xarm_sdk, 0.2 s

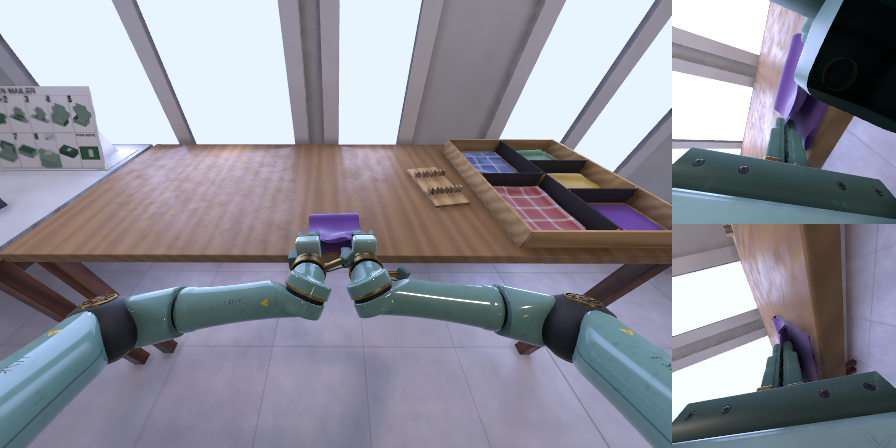R 629 -51 31, 95 6 -31, -32 3 -95, 2. L 624 57 32, 95 2 -32, -32 -7 -95, 2. Base. Head 0 42. Camera 220 0 448, 74 0 -67, 0 -100 0
right.set_servo_cartesian([629.4, -50.8, 30.8, -108.4, 3.0, -87.4])
right.set_gripper_position(17)
left.set_servo_cartesian([624.5, 56.9, 32.1, -108.5, -3.4, -87.7])
left.set_gripper_position(17)
base.move(0.0, 0.0, 0.0)
head.move(0.0, 42.0)

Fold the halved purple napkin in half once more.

right.set_servo_cartesian([629.5, -51.0, 30.6, -108.0, 2.9, -87.4])
right.set_gripper_position(0)
left.set_servo_cartesian([624.0, 57.3, 31.4, -108.3, -3.4, -87.6])
left.set_gripper_position(0)
base.move(-0.2, 0.0, 0.0)
head.move(0.1, 42.0)
